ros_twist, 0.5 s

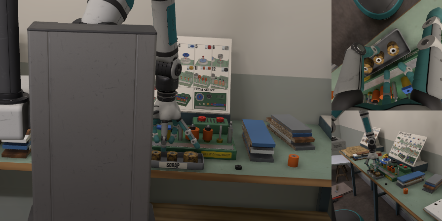R 361 -221 36, 1 0 -100, 99 -13 1, 61, tips 0 -39 146, 110 -36 132, 23 31 147, -23 31 146, -107 -35 134. Base. Camera -1178 -19 646, 94 -12 -31, -11 -99 5

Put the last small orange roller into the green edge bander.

twist: {linear: {x: -0.011, y: -0.278, z: 0.030}, angular: {x: 0.01, y: 0.01, z: -0.07}}
gripper: {position: 0.064}
thumb: {thumb_x: 0.000, thumb_y: 0.000, thumb_z: 0.000}
index: {index_x: 0.002, index_y: 0.000, index_z: -0.001}
middle: {middle_x: 0.000, middle_y: 0.000, middle_z: 0.000}
ring: {ring_x: 0.000, ring_y: 0.000, ring_z: 0.000}
little: {little_x: -0.002, little_y: 0.000, little_z: -0.002}
cmd_vel: {linear: {x: 0.000, y: 0.000}, angular: {z: 0.000}}
